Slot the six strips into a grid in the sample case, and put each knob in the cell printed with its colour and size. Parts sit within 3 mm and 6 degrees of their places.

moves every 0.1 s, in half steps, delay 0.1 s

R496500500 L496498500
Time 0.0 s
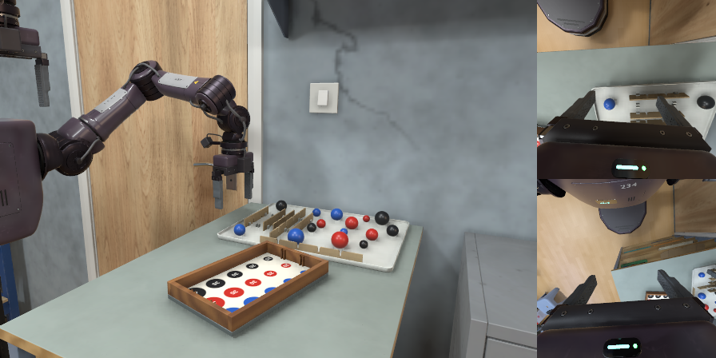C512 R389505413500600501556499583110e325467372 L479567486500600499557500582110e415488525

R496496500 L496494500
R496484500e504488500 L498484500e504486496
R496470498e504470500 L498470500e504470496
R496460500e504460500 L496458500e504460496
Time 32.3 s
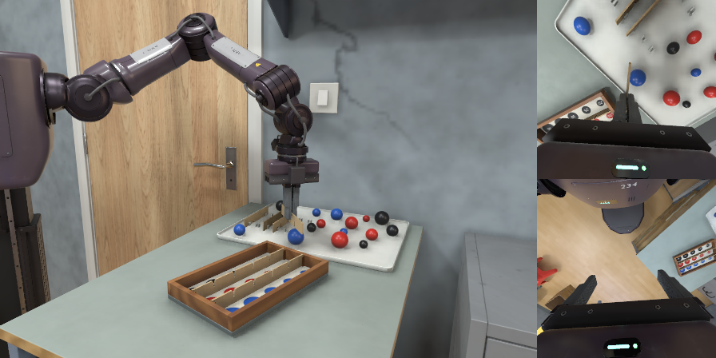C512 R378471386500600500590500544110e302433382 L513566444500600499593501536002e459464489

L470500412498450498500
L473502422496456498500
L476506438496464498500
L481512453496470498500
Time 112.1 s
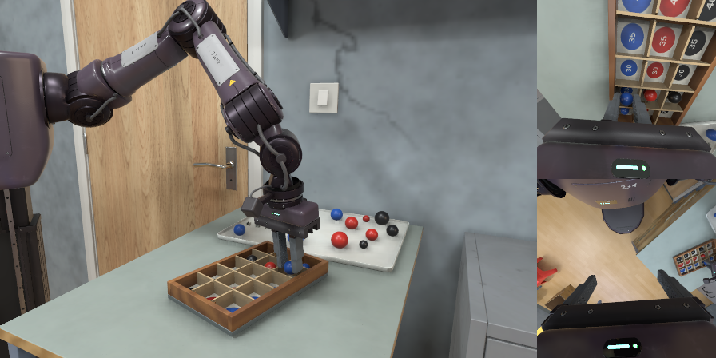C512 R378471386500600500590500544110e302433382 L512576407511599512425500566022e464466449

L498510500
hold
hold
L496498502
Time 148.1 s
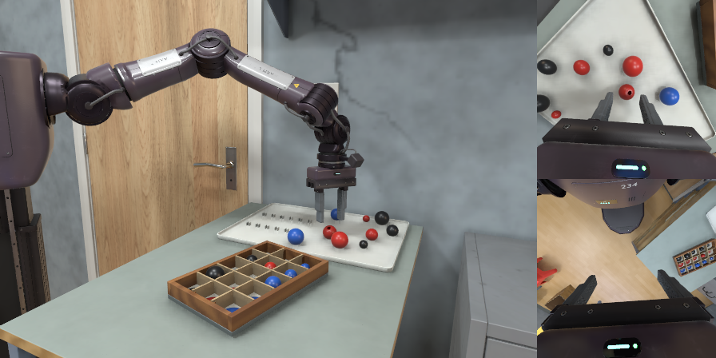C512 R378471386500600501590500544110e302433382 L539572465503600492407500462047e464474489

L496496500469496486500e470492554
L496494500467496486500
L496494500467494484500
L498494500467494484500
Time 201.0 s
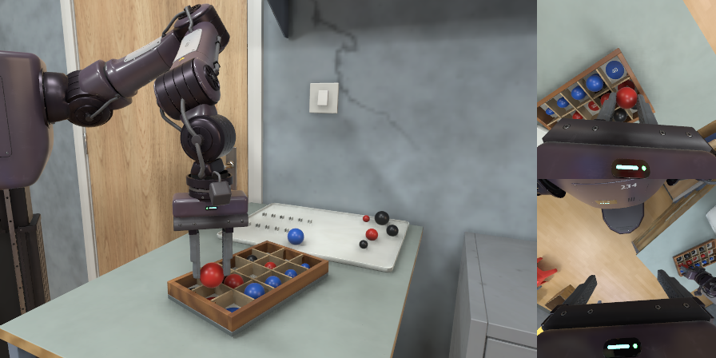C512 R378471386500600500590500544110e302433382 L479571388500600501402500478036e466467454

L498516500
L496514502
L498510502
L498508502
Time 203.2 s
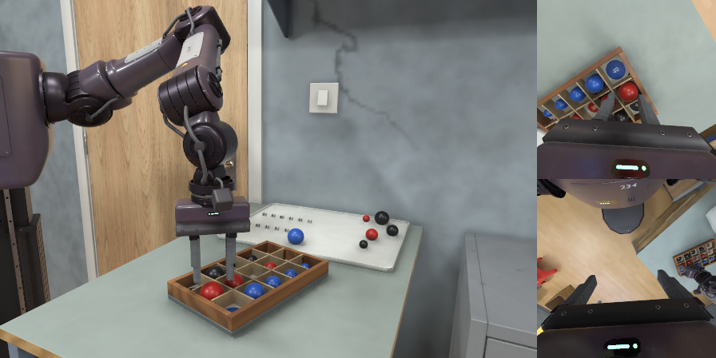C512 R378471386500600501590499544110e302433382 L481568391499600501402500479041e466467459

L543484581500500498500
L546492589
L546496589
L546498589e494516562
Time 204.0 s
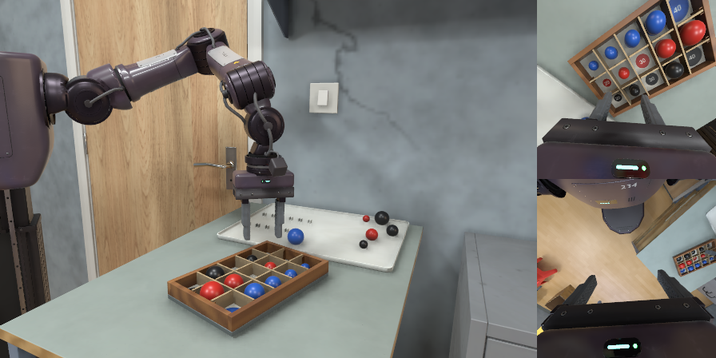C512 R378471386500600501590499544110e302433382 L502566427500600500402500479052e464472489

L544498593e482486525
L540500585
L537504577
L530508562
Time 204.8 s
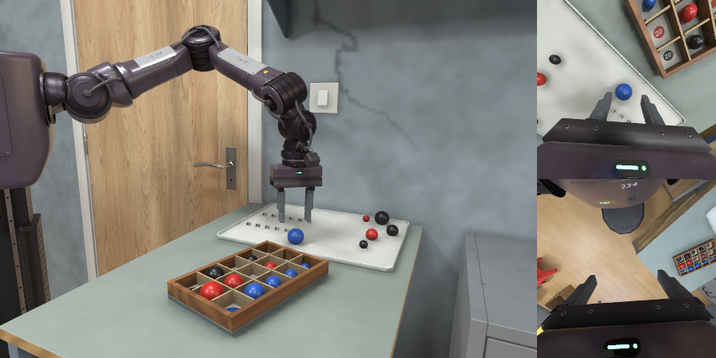C512 R378471386500600500590500544110e302433382 L518570456500600501402500479052e460470494

L498510504
hold
hold
hold
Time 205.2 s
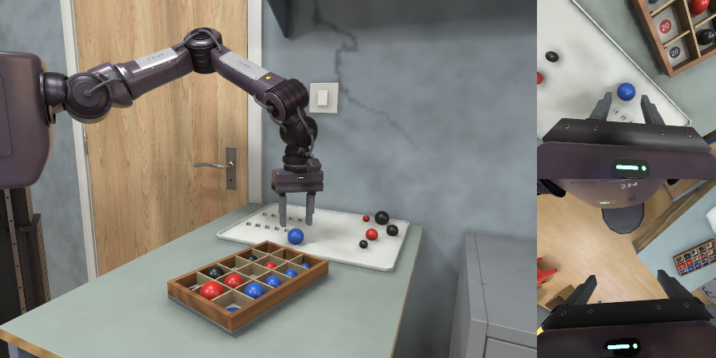C512 R378471386500600500590500544110e302433382 L518572457500600501402500479052e460471494

L498506502
L498516502
L496520502
L496520500
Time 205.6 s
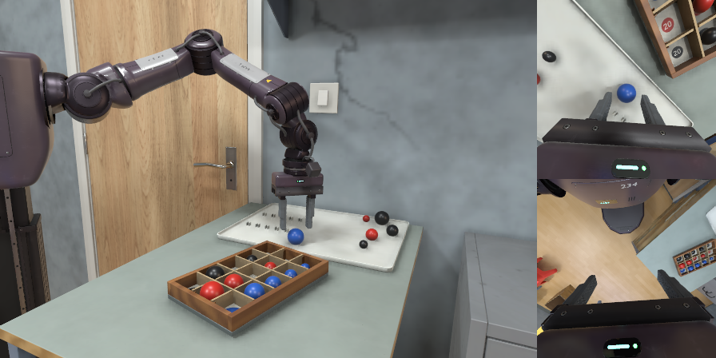C512 R378471386500600500590500544110e302433382 L518575457500600501402500479052e461472494

L496518500
L498512502
L498506502
L496504502
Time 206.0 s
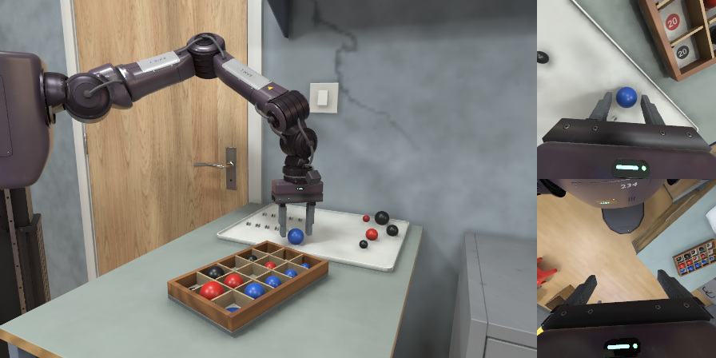C512 R378471386500600500590500544110e302433382 L518579457500600501402500479052e462474494

hold
L498498500
hold
hold
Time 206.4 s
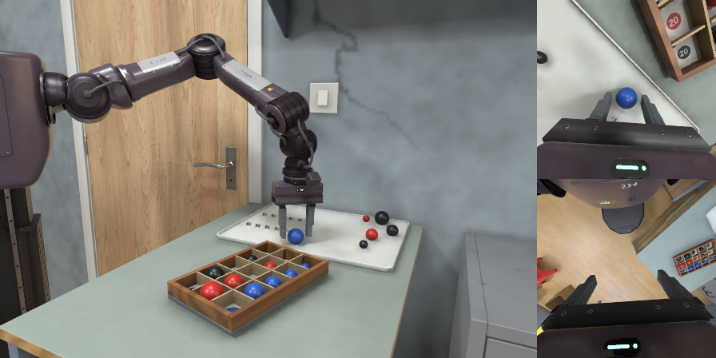C512 R378471386500600500590500544110e302433382 L518579457500600501402500479052e462474494

L496498502500500500460
L496498502500500500460
L496498502500500500460
hold
L498498502500500500460
L498498500500500500490
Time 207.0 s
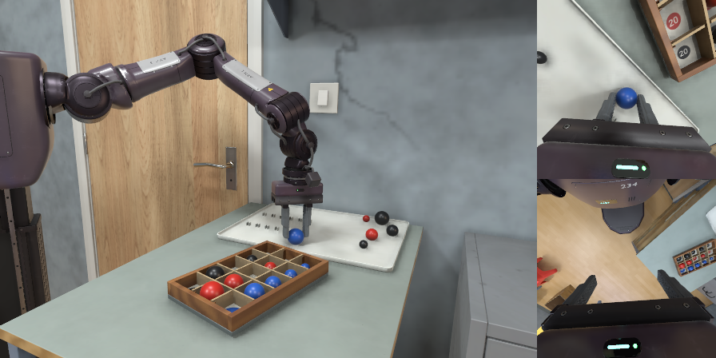C512 R378471386500600500590500544110e302433382 L518579457500600501402500479037e462474494

L498498500500500500490
L496498502500500498490
hold
hold
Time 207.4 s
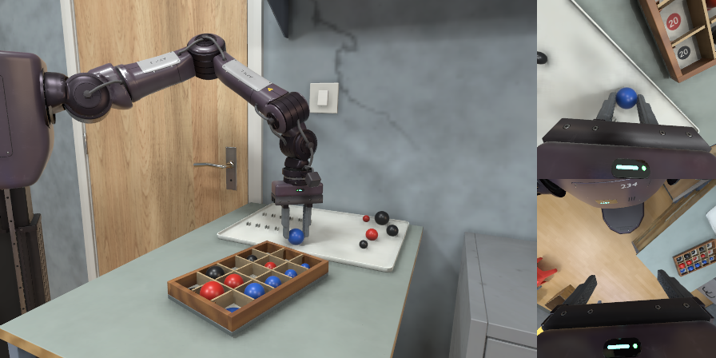C512 R378471386500600500590500544110e302433382 L518579457500600501402500479037e462474494

hold
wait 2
L498484500
L498470500
L494454498
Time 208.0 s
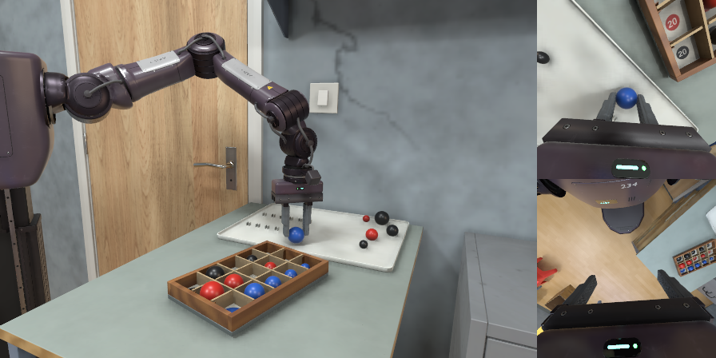C512 R378471386500600500590500544110e302433382 L518575457500600501402500479037e461473494

L491444487
L483446461
L470456436
L464474417
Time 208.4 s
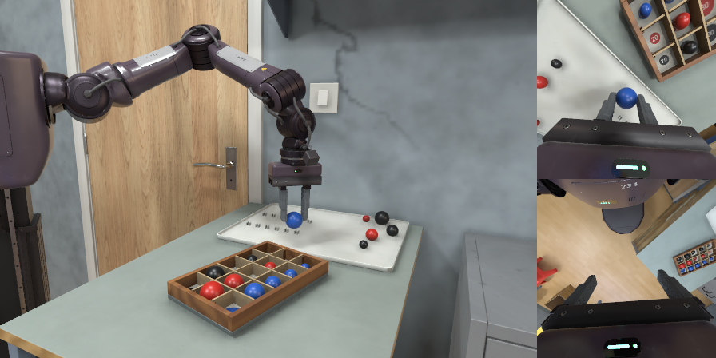C512 R378471386500600500590500544110e302433382 L513565446501600501402501479037e460468493

L462490409
L462498409
L464498409
L462496409
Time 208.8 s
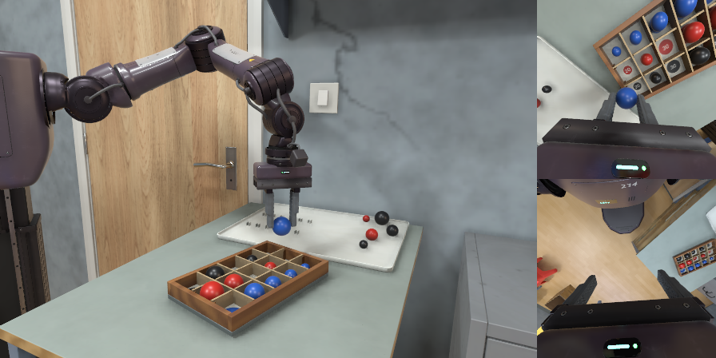C512 R378471386500600500590500544110e302433382 L506564428500600501402501479037e464471485

L462494409
L462494407
L462496405
L464498405
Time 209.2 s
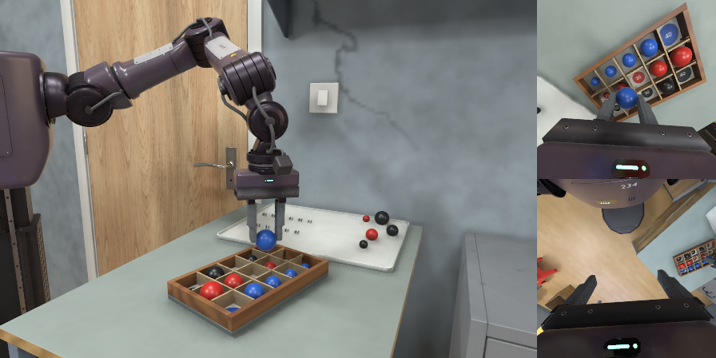C512 R378471386500600500590500544110e302433382 L498564407500600502402501479037e466468469

L464498407
L466500415
L471502428498502500500
L476504442
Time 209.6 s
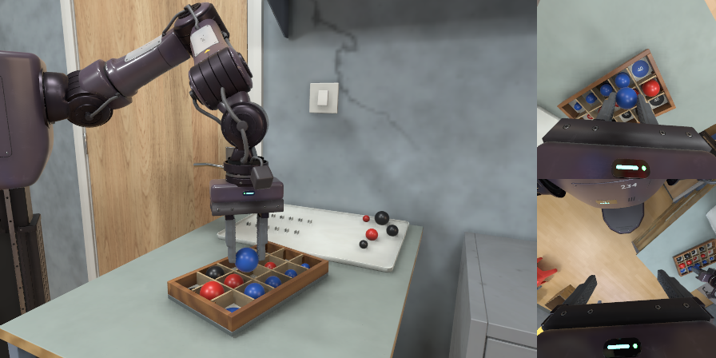C512 R378471386500600500590500544110e302433382 L491565388500600501402500479037e465466453

L481508457
L486512471
L489514479
L493510489
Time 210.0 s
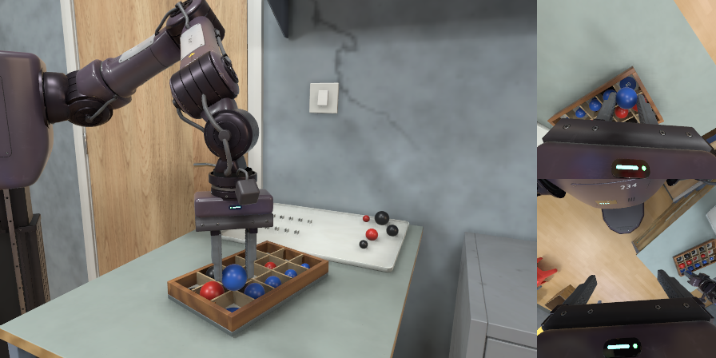C512 R378471386500600500590500544110e302433382 L488568380500600501402500480037e464467446

L496506498
L498502500
L498500502
hold
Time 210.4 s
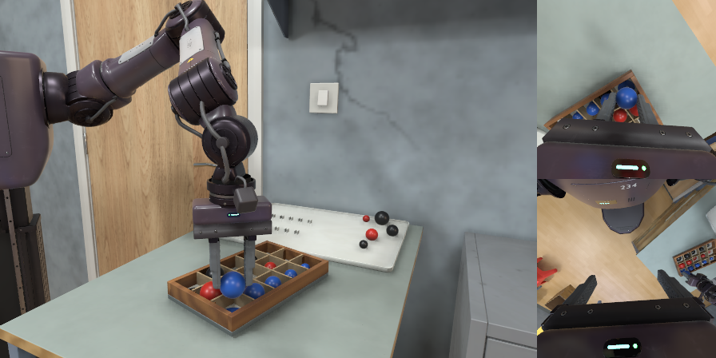C512 R378471386500600500590500544110e302433382 L488569379500600501402500480037e464467445

hold
L496508502
L496520502
L498522502
L500518502
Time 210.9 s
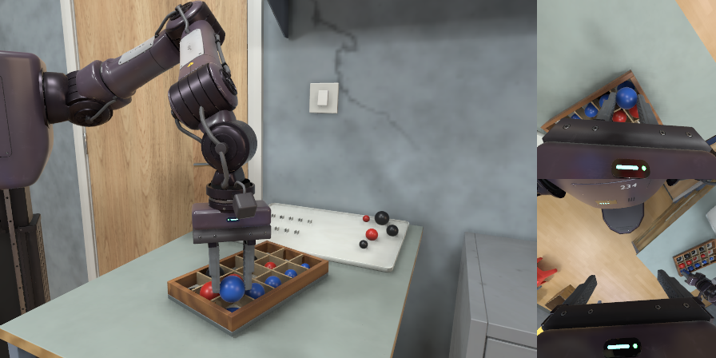C512 R378471386500600500590500544110e302433382 L488573380500600501402500480037e465469444

L498512502
L496506502
L496502502
hold
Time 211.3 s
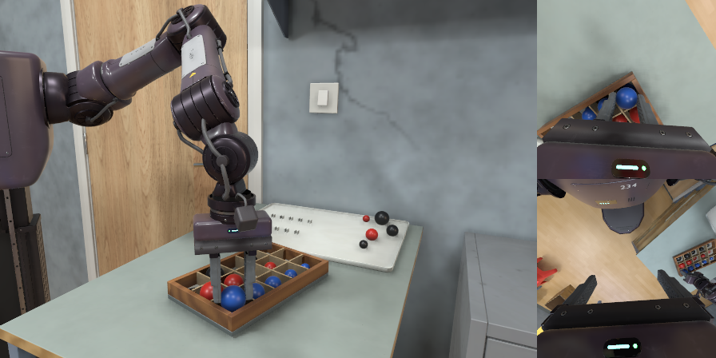C512 R378471386500600500590500544110e302433382 L488575380500600501402500480037e465470444

hold
hold
L498496502500500500515
L498496502500500500505
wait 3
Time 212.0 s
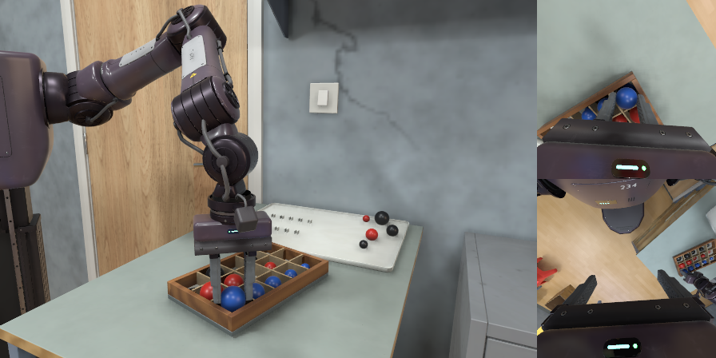C512 R378471386500600500590500544110e302433382 L488575380500600501402500480042e465470444

hold
hold
hold
L498488500
L498478500
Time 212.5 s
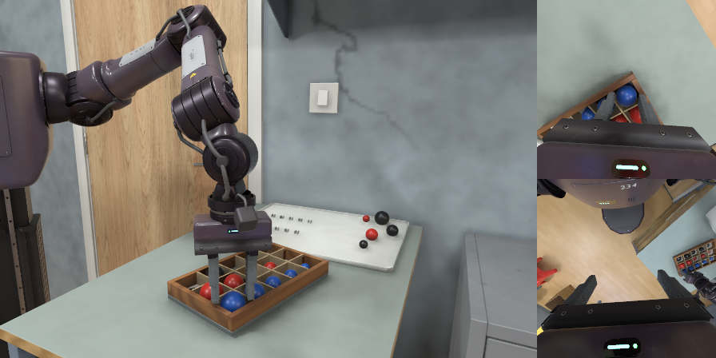C512 R378471386500600500590500544110e302433382 L488575380500600501402500480042e465470444

L498472502
L496470504
L496472502
L498476502
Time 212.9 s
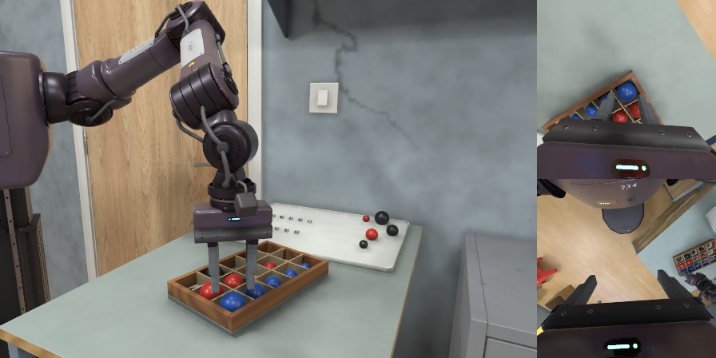C512 R378471386500600500590500544110e302433382 L488569380500600501402500480042e464467445

L498484500
L498490500
hold
L498496502
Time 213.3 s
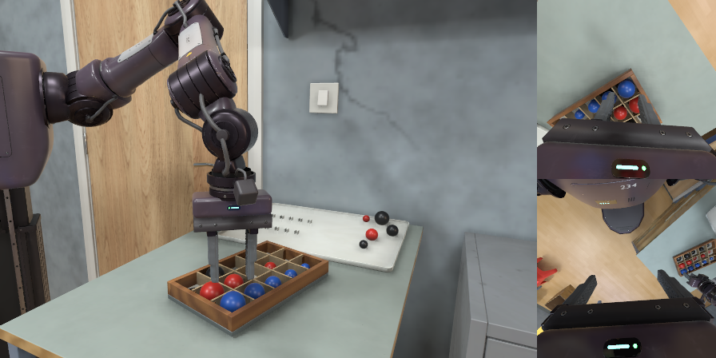C512 R378471386500600500590500544110e302433382 L488566380500600501402500480042e463466445

hold
hold
B499501499
B495505493
B486513482
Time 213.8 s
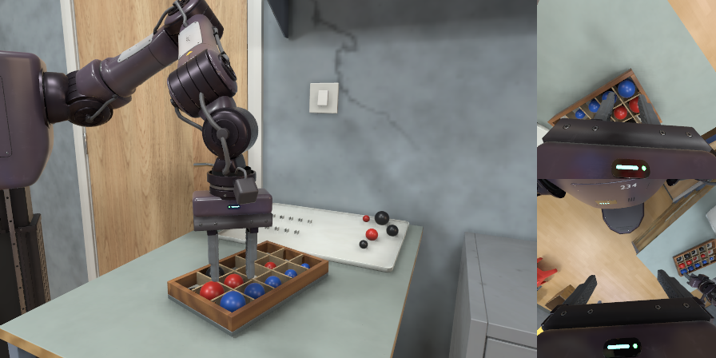C512 R378471387500600501590499543110e302433384 L488567379500600501402500481042e464466446

B476523469
B468532458
B462538450
B459541445
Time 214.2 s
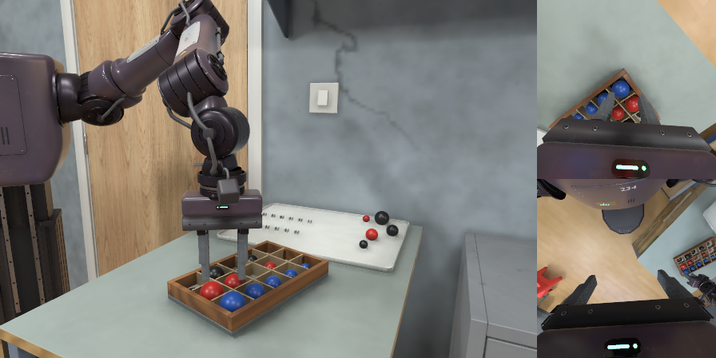C512 R375470401501600500595499532110e300433407 L484566380500600501400500493042e468466449

B459541444
B461539447
B465535453
B472529461
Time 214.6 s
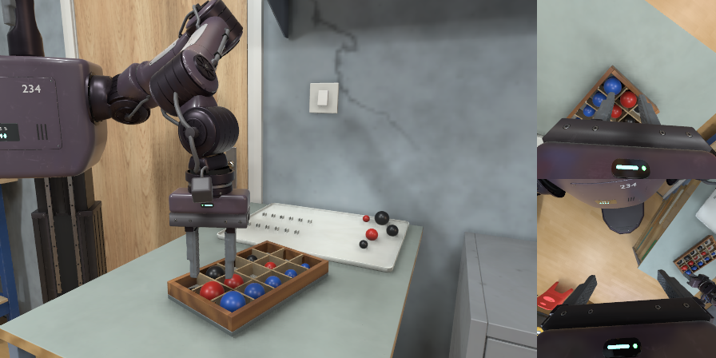C512 R376471419500600500599500516110e302433437 L479566381500600501400500509042e474466450

B480520472
B489510486
hold
hold
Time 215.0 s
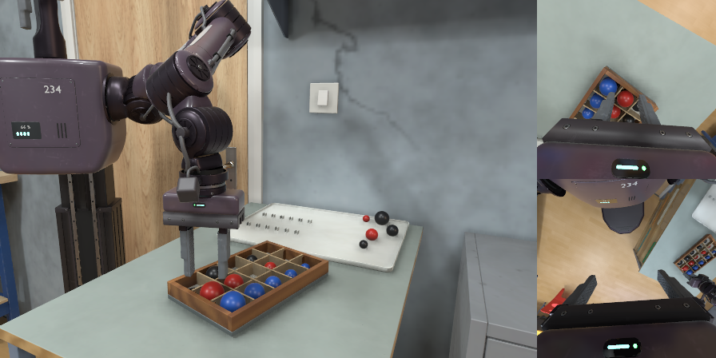C512 R376471425500600500599500511110e303433446 L477566381500600501401500514042e476466450

hold
hold
hold
hold
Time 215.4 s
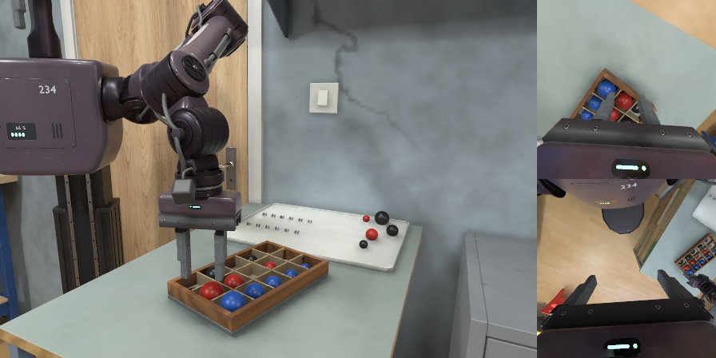C512 R376471425500600500599500511110e304433446 L477566381500600501401500514042e477466451

hold
hold
hold
hold
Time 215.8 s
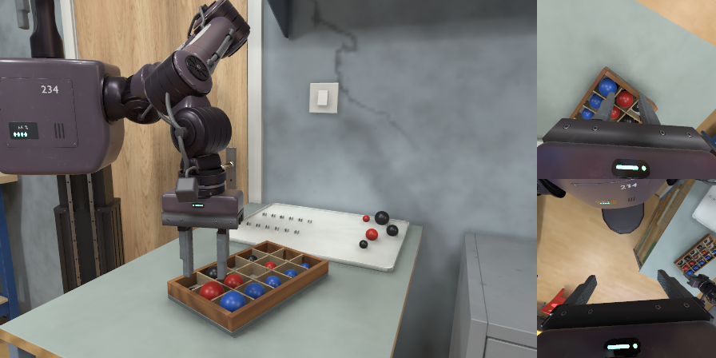C512 R376471424500600500599499511110e304433446 L477566380500600501401500514042e476466451

L509498513500498500490
L520498523
L532496532500498500500
L541496541500496500500
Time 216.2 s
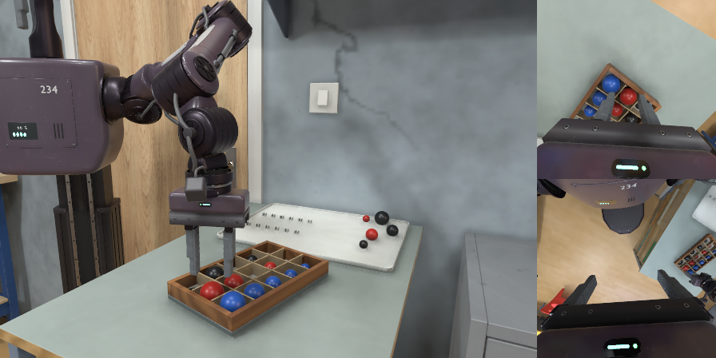C512 R376471425500600500599500511110e304433447 L482566384500600501401500513041e479466455

L552498554500492500500
L564498563500492500500
L570498567500492500500
L571498571500492498500
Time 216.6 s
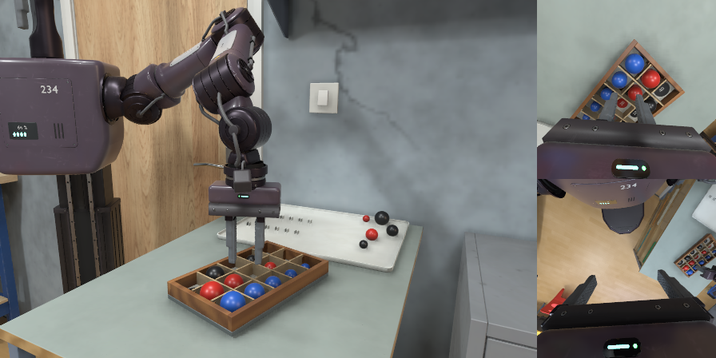C512 R376471425500600500599500511110e304433446 L496566397500600501400500507032e485467467

L571498571500492498500
L571498571500492500500
L571498569500492500500e517520545
L573498569502492498500e513520539
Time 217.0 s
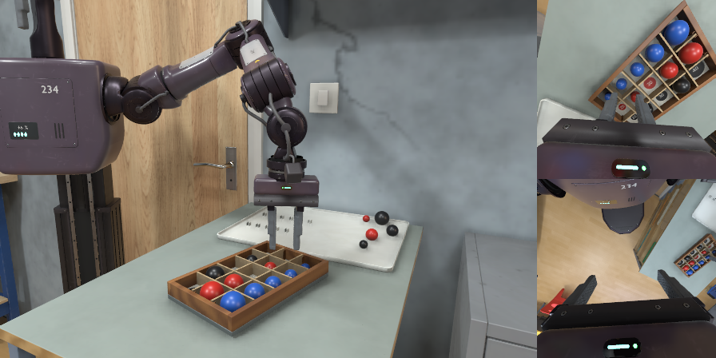C512 R376471425500600500599500511110e303433446 L515566414499600500400499500032e490471480

L573498571502492498500e510514535
L573496569500492498500
L573496571500492500500
L571498571500490500500
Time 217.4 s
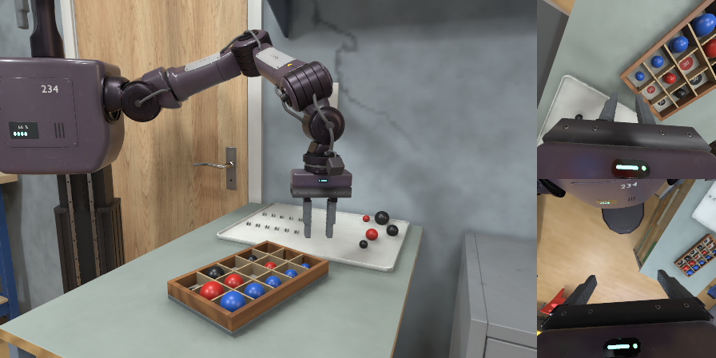C512 R376471425500600500599500511110e303433446 L533566429499600500400499494032e492473488

L571498569500490498500
L569498569502492498500
L564500565502494500500
L558504556500494500500
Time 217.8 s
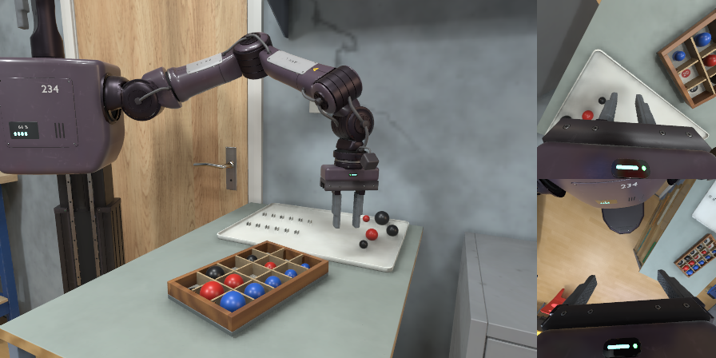C512 R376471425500600500599500511110e303433446 L547567442499600501401499488032e493474489

L547508545500494498500
L534512536500496498500
L522516528500496498500
L513518517
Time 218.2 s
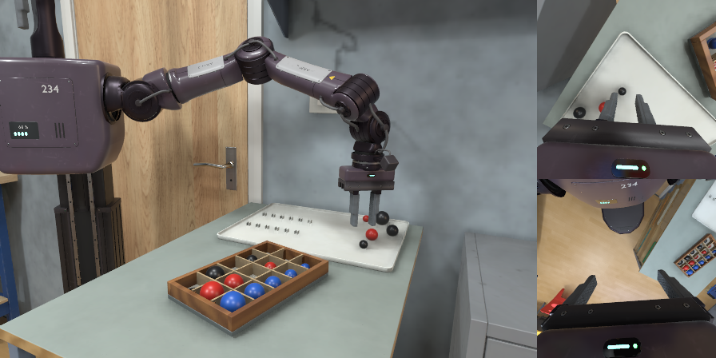C512 R376471425500600500599500511110e303433446 L556570450500600501401500484032e494478488

L503514510
L498510504
hold
hold
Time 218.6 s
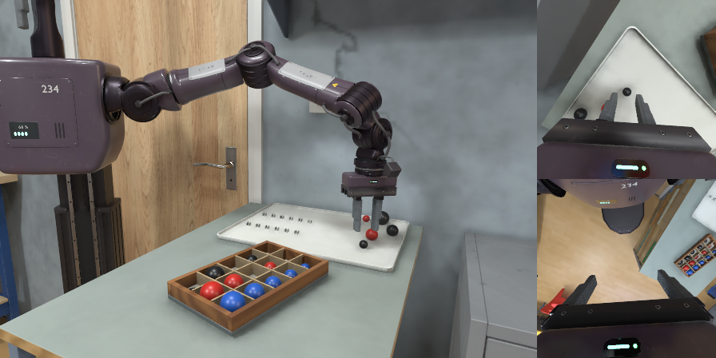C512 R376471425500600500599500511110e303433446 L557573450500600501401500484032e494479488

hold
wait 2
L494496506
hold
hold
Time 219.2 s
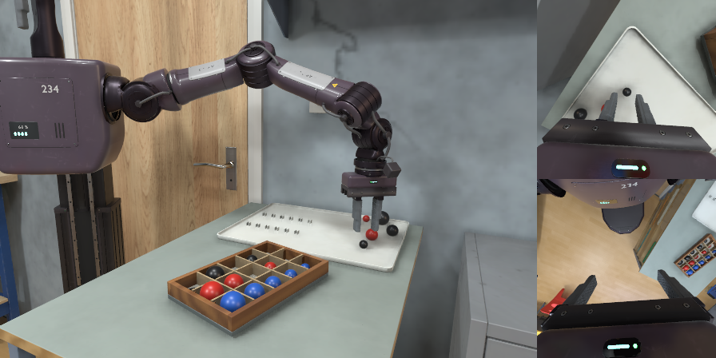C512 R376471425500600500599500511110e303433446 L557573450500600501401500484032e494479488

hold
L494506504500494500500
L494516506500492500500
L496524506500494500500
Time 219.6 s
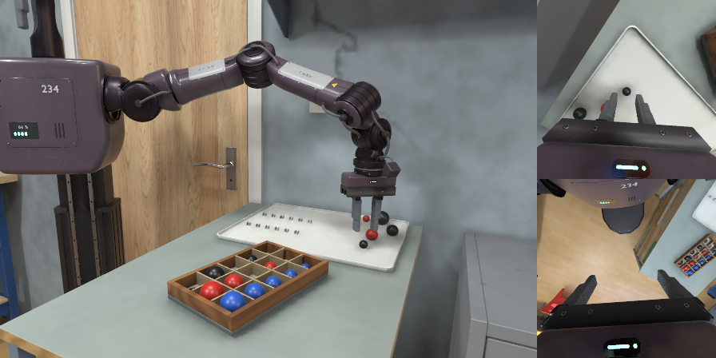C512 R376471425500600500599500511110e303433446 L556574451500600501402500481032e494480489

L498528506
L496526504
L496520504
L496512504
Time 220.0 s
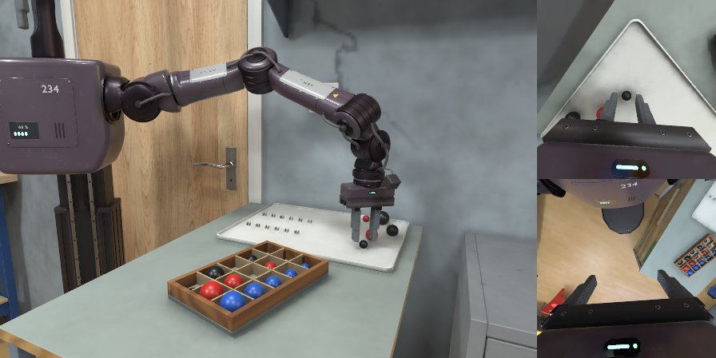C512 R376471425500600500599500511110e303433446 L557580451500600501402500480032e495484488

L496506504
hold
hold
hold
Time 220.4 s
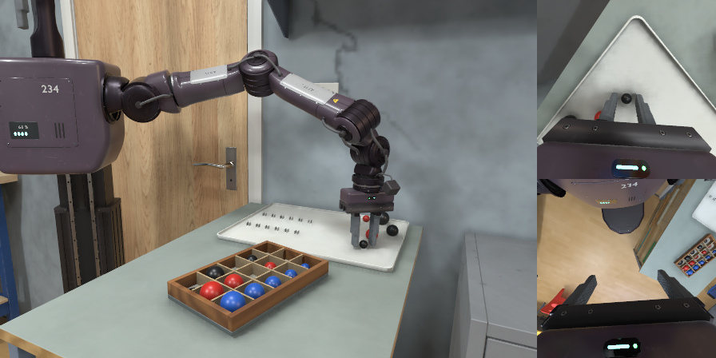C512 R376471425500600500599500511110e303433446 L557582451500600501402500480032e495484488

L496498504500500500468
hold
hold
hold
hold
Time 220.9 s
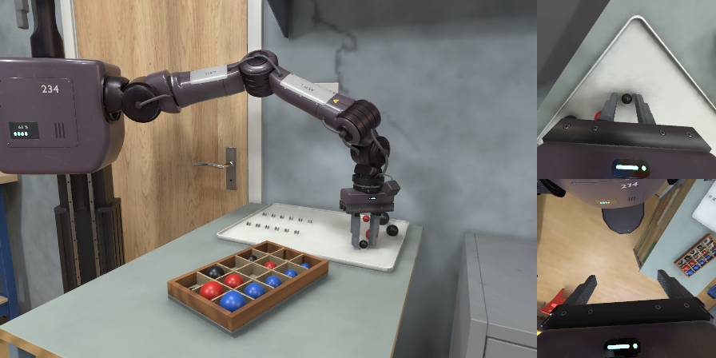C512 R376471425500600500599500511110e303433446 L557582451500600501402500480019e495485488

hold
hold
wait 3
L494484504
L494470504
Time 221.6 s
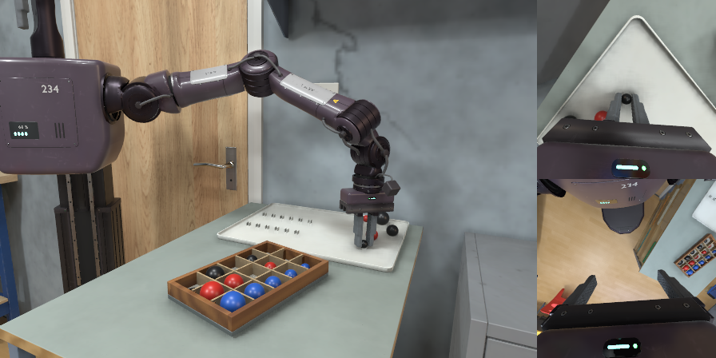C512 R376471425500600500599500511110e303433446 L557582451500600501402500480018e495484488

L492456501498504500500
L482448497500510500500
L457448487500522500500
L431458477500532500500
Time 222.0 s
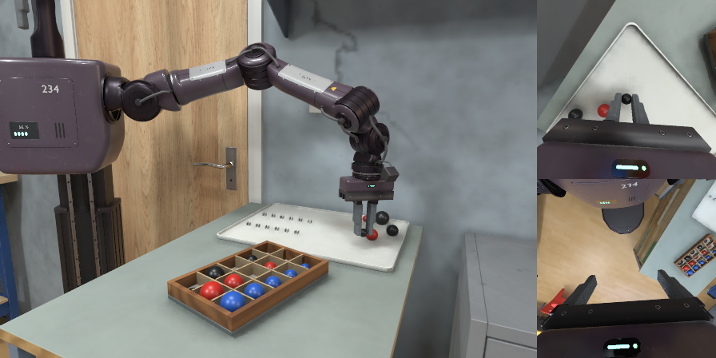C512 R376471425500600500599500511110e303433446 L554572450500600501401500486018e493476491

L416474472500538500500
L408488472500542502500
L406496469500542502500e489482517
L406498469500542500500e491488513
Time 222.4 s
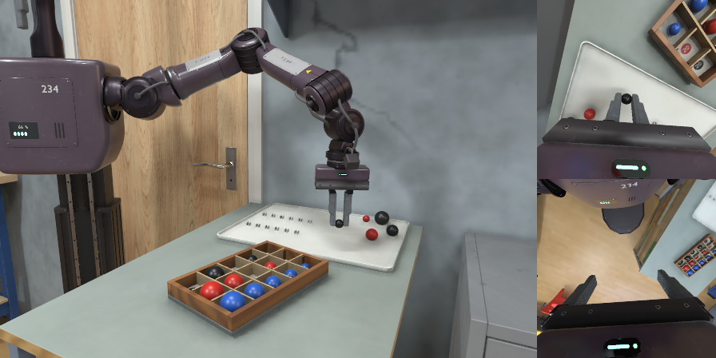C512 R376471425500600500599500511110e303433446 L533568443500600501402500520018e489469498

L408498470500542500500
L410498470500542502500
L418500472500538502500
L427502477500532500500
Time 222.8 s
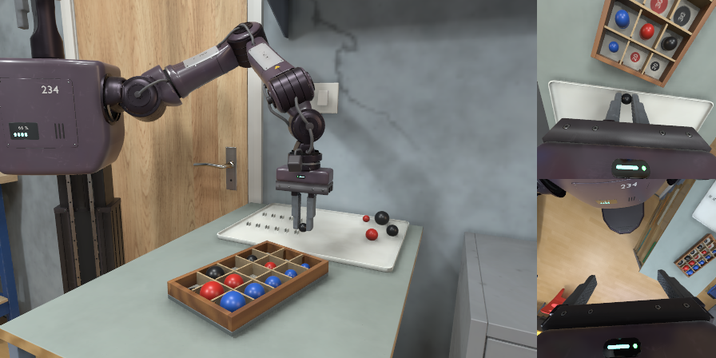C512 R376471425500600500599500511110e303433446 L513568436501600501413500549018e488466499

L441506482498526500500
L455508487498520502500
L467510490500516502500
L476512492500512500500
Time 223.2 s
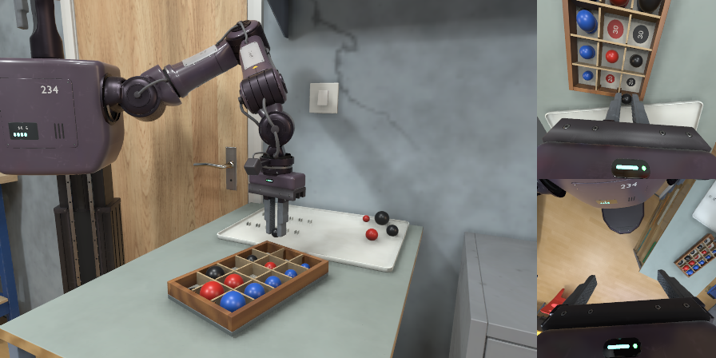C512 R376471425500600500599500511110e304433446 L503570432500600500423500564018e488466498

L486510495500508500500
L492508499
hold
hold
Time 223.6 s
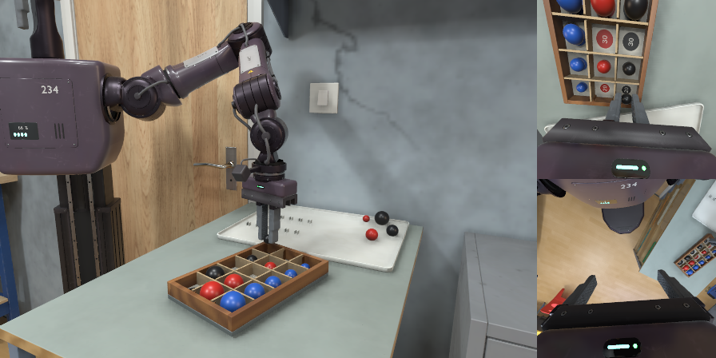C512 R376471425500600500599500511110e303433446 L501572431500600500425500566018e489467496

hold
hold
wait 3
L500510502
L500522502
